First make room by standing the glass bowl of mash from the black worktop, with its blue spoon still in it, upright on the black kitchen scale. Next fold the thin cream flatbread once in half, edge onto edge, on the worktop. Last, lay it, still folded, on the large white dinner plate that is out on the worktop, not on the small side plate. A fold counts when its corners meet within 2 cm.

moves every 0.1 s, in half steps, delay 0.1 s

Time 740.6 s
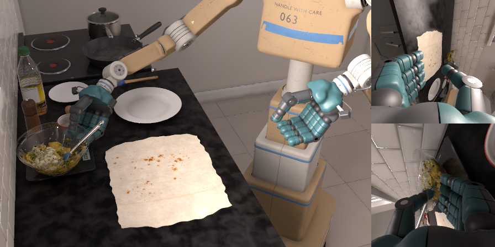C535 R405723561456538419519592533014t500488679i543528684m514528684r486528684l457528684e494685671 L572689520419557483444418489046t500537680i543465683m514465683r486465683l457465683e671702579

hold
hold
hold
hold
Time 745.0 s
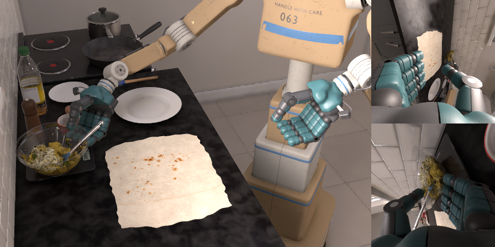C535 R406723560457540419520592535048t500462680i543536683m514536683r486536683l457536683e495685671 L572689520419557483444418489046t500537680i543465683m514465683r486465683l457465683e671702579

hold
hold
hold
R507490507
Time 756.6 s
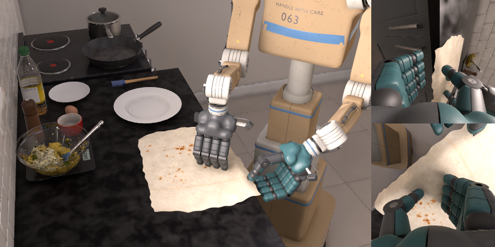C535 R524742549501600500467500406048t500462680i543536683m514536683r486536683l457536683e545693627 L559746521420557483444418488046t500537680i543465683m514465683r486465683l457465683e656713603

R496506505499498502500t500499500
hold
hold
hold
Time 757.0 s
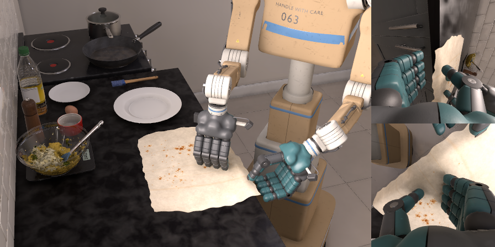C535 R523742549500600500468500405048t500462680i543536683m514536683r486536683l457536683e544693627 L559746521420557483444418488046t500537680i543465683m514465683r486465683l457465683e656713603

hold
R498506506503500500500
R496504505506500499500t500500501
R498506503506498499500
R499506504507496497500
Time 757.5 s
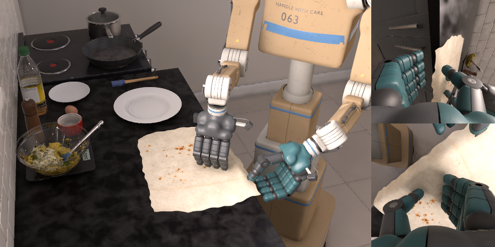C535 R523742549501600502468502405048t500461680i543535683m514535683r486535683l457535683e544692626 L559746521420558483444418488046t500537680i543465683m514465683r486465683l457465683e656713603

R501506506506494499500
R501508506504492498500
R503508507
R503508507503496500500
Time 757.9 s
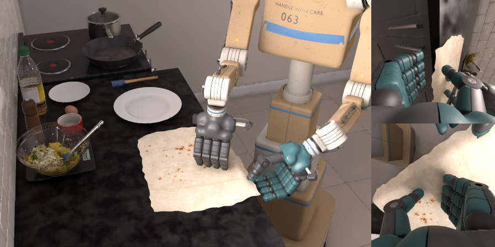C535 R523742548501600503473504404048t500461681i543535683m514535683r486535683l457535683e543690625 L559746522420558483444418489046t500537680i543465683m514465683r486465683l457465683e656713603

R504508505503496500500
Rm500501501
hold
Rm500502501r500502501
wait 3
R504508505504498498500
R504508505504496498500
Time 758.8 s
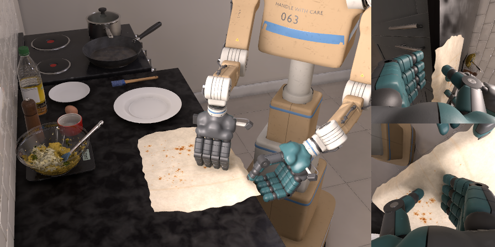C535 R523742548501600503474503403048t500461681i543535683m514535683r486535683l457535683e544691625 L559746522420558483444418488046t500537680i543465683m514465683r486465683l457465683e656713603

R505508506504492498500
R505506506503490500500
R505506506503488500500m500502501r500502501
R505506506504488498500
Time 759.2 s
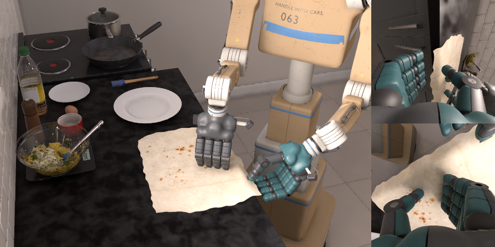C535 R523742548500600503478503402048t500461681i543535683m514535683r486535683l457535683e544691625 L559746521420558483444418488046t500537680i543465683m514465683r486465683l457465683e656713603

R505506506504492498500m500502501r500502501
R504506505503494500500
Rm500502501
Rr500502501
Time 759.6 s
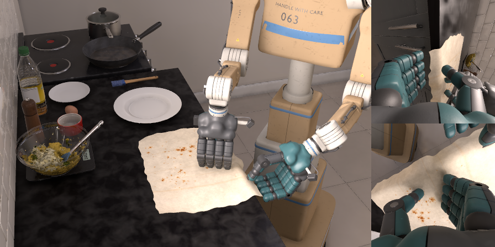C535 R524741548500600503485503401048t500461681i543535684m514535684r486535684l457535684e544691625 L559746522420558483444418489046t500537680i543465683m514465683r486465683l457465683e656713603

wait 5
R503504507 Lt500501500
R503494507t500498500i500502500m500505501r500505501l500502500 Lt500504500i500497500m500497500r500497500l500497500
R504480508501498498500
R503466520490496500500m500504500r500503500 Lt500503500
R505458541477496501500m500501500r500500499
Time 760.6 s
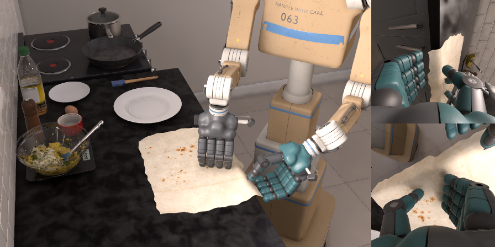C535 R524739549501600503486503401052t500460681i543538684m514538684r486538684l457538684e545693627 L559747521420558483444418488050t500539680i543463683m514463683r486463683l457463683e656713603

R508466560466494500500m500499500 L501494506500500500500
R510476569458492500500r500499500
R509482573456492500500
R510482581450490501500
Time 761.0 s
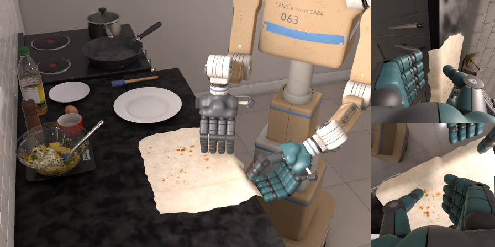C535 R526732561501597475491475404052t500460681i543538684m514538684r486538684l457538684e554708648 L559746522420557484444418488051t500540680i543463683m514463683r486463683l457463683e656713603

R511484591446488500500
R508494599446490500500
R508506599450492501500
R508514599453490501500
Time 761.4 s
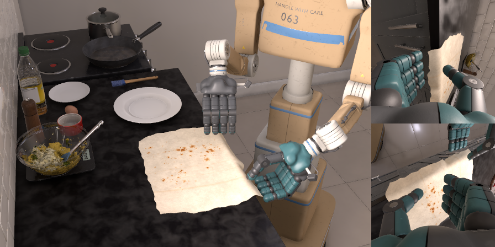C535 R528730579502580440498440420052t500460681i543537684m514537684r486537684l457537684e563718686 L559746522420557484444418488052t500540680i543463683m514463683r486463683l457463683e656713603

R507516596456490500500 L500498500
R508518592456490500500
R506522583458492500500
R502536563471496499500
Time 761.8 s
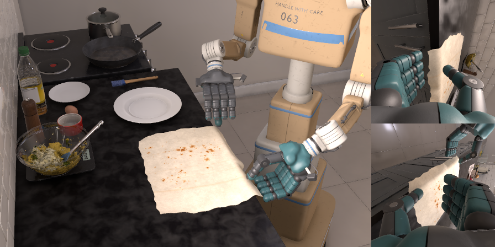C535 R529732596506560420503420440052t500460681i543537684m514537684r486537684l457537684e564713719 L559746522420558484444418488052t500540680i543463683m514463683r486463683l457463683e656713602

R497548535486500499500
R496556512
R497554500498500499500
R499540487 L498502499500494500500
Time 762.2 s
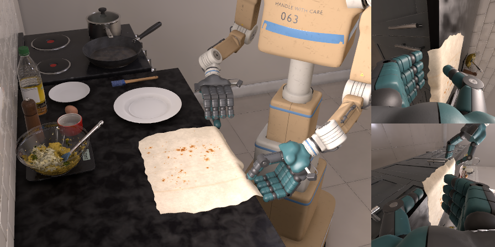C535 R529742605508548413504412452052t500460681i543537684m514537684r486537684l457537684e566707733 L559746522420558483444418488052t500540680i543463683m514463683r486463683l457463683e656713602

R500524473 L494504498500490500500
R502510462 L486506495500488500500
R508504459 L481504492500490500500
R512500457 L476500492
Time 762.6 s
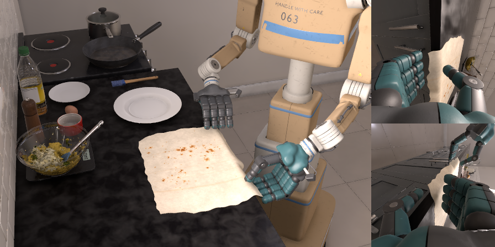C535 R528749600508548413503412452052t500460681i543537684m514537684r486537684l457537684e567710726 L557748521421558479444418485052t500540680i543463683m514463683r486463683l457463683e654713604

R513498458 L475498494
R512496467 L479496495
R509496477 L485496497500498500500
R507496490
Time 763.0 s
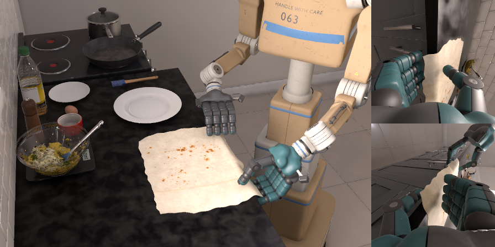C535 R530749590508548413503412452052t500460681i543537684m514537684r486537684l457537684e571714715 L551748518422558477445418484052t500540680i543463683m514463683r486463683l457463683e649712603

hold
hold
hold
hold
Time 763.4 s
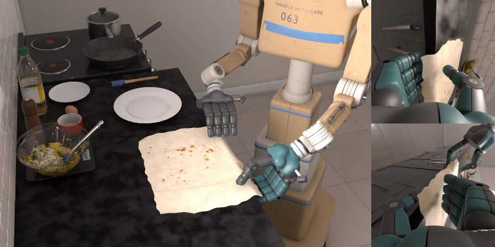C535 R531749589508548413503412452052t500460681i543537684m514537684r486537684l457537684e572714715 L550748518422558477445418483052t500540680i543463683m514463683r486463683l457463683e649712603

hold
R500500500
R497500500 L503496500
hold
hold
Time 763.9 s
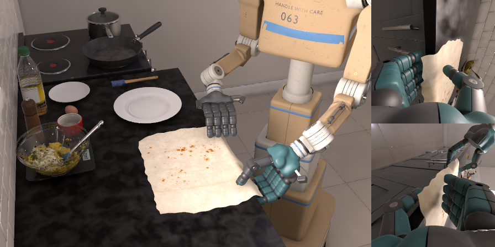C535 R530749589508548413503412452052t500460681i543537684m514537684r486537684l457537684e571714715 L551748518422558477445418483052t500540680i543463683m514463683r486463683l457463683e649711603

R502498501
hold
hold
hold
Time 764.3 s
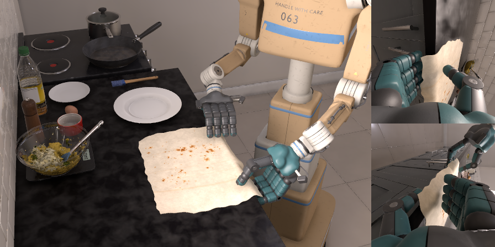C535 R530750589508548413503412452052t500460681i543537684m514537684r486537684l457537684e571714715 L551748518422558477445418483052t500540680i543463683m514463683r486463683l457463683e649711602

hold
hold
R504494501t500505500i500496500m500496500r500496500l500496500 L503494502t500496500i500504500m500504500r500504500l500504500
R506490499t500506500i500495500m500495500r500495500l500495500 L506490502t500495500i500505500m500505500r500505500l500505500
R504486501i500495500m500495500r500495500l500495500 L508486503t500495500i500505500m500505500r500505500l500505500
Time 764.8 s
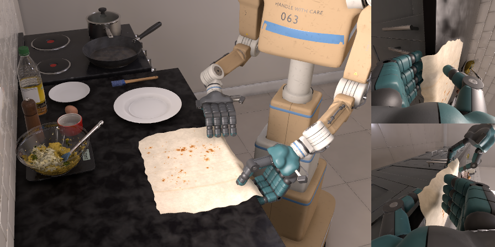C535 R530749589508548413503412452051t500460681i543537684m514537684r486537684l457537684e571714715 L551748518422558477445418483051t500540680i543463683m514463683r486463683l457463683e649711602

R503486502t500506500i500495500m500495500r500495500l500495500 L508486503t500495500i500505500m500505500r500505500l500505500
R502486504t500506500i500495500m500495500r500495500l500495500 L508488503t500495500i500505500m500505500r500505500l500505500
R502486504t500501500i500495500m500495500r500495500l500495500 L508488503t500495500i500505500m500505500r500505500l500505500
R500486503i500495500m500495500r500495500l500495500 L509488504t500495500i500505500m500505500r500505500l500505500
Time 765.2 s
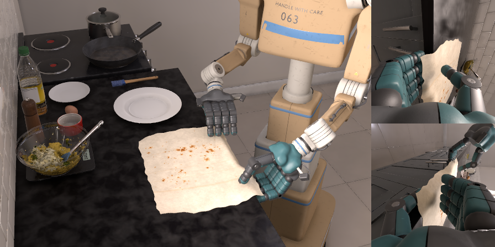C535 R531747589508548413503412452038t500466681i543529684m514529684r486529684l457529684e571714715 L552746519422558477445418483038t500534680i543470683m514470683r486470683l457470683e650712603

R500486503i500495500m500495500r500495500l500495500 L508486503t500495500i500505500m500505500r500505500l500505500
R500486503i500495500m500495500r500495500l500495500 L508488503t500495500i500505500m500505500r500505500l500505500
R501486506i500495500m500495500r500495500l500495500 L506488502t500495500i500505500m500505500r500505500l500505500
R501488506i500495500m500495500r500495500l500495500 L506488502t500495500i500505500m500505500r500505500l500505500
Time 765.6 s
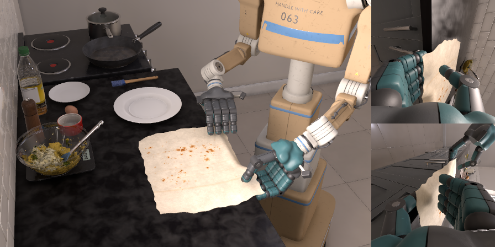C535 R531745589508548413503412452033t500465681i543524684m514524684r486524684l457524684e571714716 L553744519422558477445418483027t500529680i543476683m514476683r486476683l457476683e651712603

R501488506i500495500m500495500r500495500l500495500 L505486504t500495500i500505500m500505500r500505500l500505500
R500488503i500495500m500495500r500495500l500495500 L505488504t500495500i500505500m500505500r500505500l500505500
R500488503i500495500m500495500r500495500l500495500 L506488502t500495500i500505500m500505500r500505500l500505500
R502492504i500495500m500495500r500495500l500495500 L506494502t500495500i500505500m500505500r500505500l500505500
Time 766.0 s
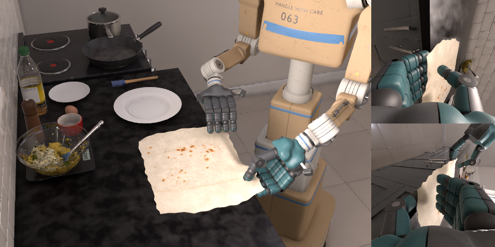C535 R531743590508548413503412452028t500465681i543519684m514519684r486519684l457519684e570713717 L554742519422558477445418483017t500524680i543481683m514481683r486481683l457481683e651712604

R502498504i500495500m500495500r500495500l500495500 Lt500495500i500505500m500505500r500505500l500505500
R501502506i500495500m500495500r500495500l500495500 L505502504t500495500i500505500m500505500r500505500l500505500
R501504506i500495500m500495500r500495500l500495500 L506502502t500495500i500505500m500505500r500505500l500505500
Ri500495500m500495500r500495500l500495500 Lt500495500i500505500m500505500r500505500l500505500
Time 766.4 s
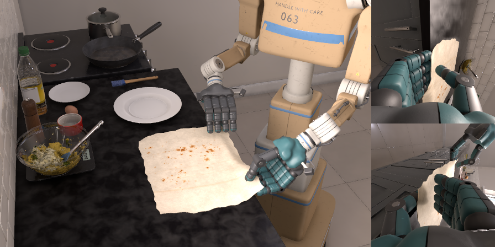C535 R531742591508548413503412452022t500465681i543513684m514513684r486513684l457513684e570713717 L555742519422558477445418483007t500519680i543487683m514487683r486487683l457487683e651713604

R502500501i500495500m500495500r500495500l500495500 L503498502t500495500i500505500m500505500r500505500l500505500
R502500501i500495500m500495500r500495500l500495500 Lt500495500i500505500m500505500r500505500l500505500
Rt500502500i500498500m500498500r500498500l500498500 Lt500495500i500505500m500505500r500505500l500505500
Rt500508498i500498499m500498499r500498499l500498499 Lt500495500
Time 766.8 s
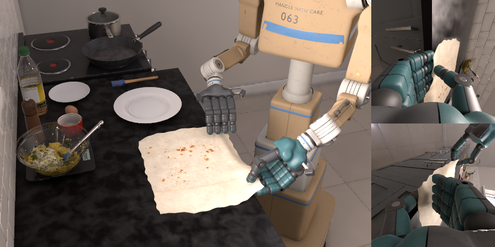C535 R531743591508548413503412452015t500465681i543506684m514506684r486506684l457506684e570713717 L555742520422558477445418483000t500515681i543493684m514493684r486493684l457493684e652713604

Rt500516495i500495497m500495497r500495497l500495497 Lt500495498i500502499m500502499r500502499l500502499
R502496501t500524492i500492496m500492496r500492496l500492496 Lt500485493i500506497m500506497r500506497l500506497
Rt500522491i500492496m500492496r500492496l500492496 Lt500477488i500510495m500510495r500510495l500510495
Rt500515495i500494498m500494498r500494498l500494498 Lt500475487i500511495m500511495r500511495l500511495
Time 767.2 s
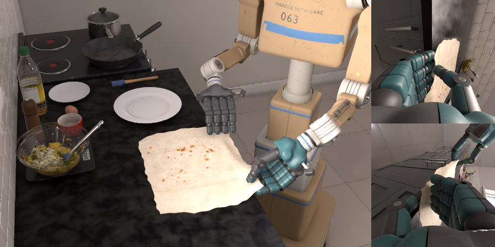C535 R531743591508548413503412452000t500476678i543502681m514502681r486502681l457502681e570713717 L555742520422558477445418483000t500514681i543494684m514494684r486494684l457494684e652713604

Rt500508498i500496500m500496500r500496500l500496500
Rt500502500i500499500m500499500r500499500l500499500
Rt500502500i500499500m500499500r500499500l500499500
Ri500498500m500498500r500498500l500498500
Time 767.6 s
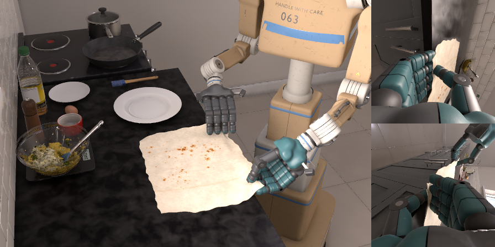C535 R531743591508548413503412452000t500479678i543500682m514500682r486500682l457500682e570713717 L555742520422558477445418483000t500513680i543495683m514495683r486495683l457495683e652713604

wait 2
Rt500505499
R502496501t500507498i500497498m500497498r500497498l500497498 L502496501
R502490501500502493500t500510497i500496498m500496498r500496498l500496498 L503490502501500496500
R502480501502506484500 L506480502501500491500
R503468502501510474500 L505468504505500486500
R505460504502512467500t500512496i500495498m500495498r500495498l500495498 L506462505507502480500
